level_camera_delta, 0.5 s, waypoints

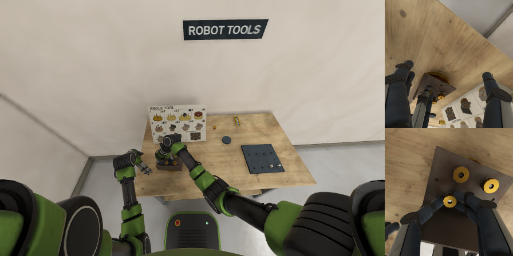R -174 812 347, 0 100 -1, 92 0 38, 19, tips 0 -18 146, 12 18 147, -12 18 147. L -305 790 339, 22 97 13, -50 0 86, 126, tips 0 75 145, 12 -74 147, -12 -74 147. Base. Head 0 52. Camera 887, 0 78 62, 100 0 0

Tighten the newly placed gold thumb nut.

R500500501501510500483t500511496i500491497m500492497 B500500500 E500500
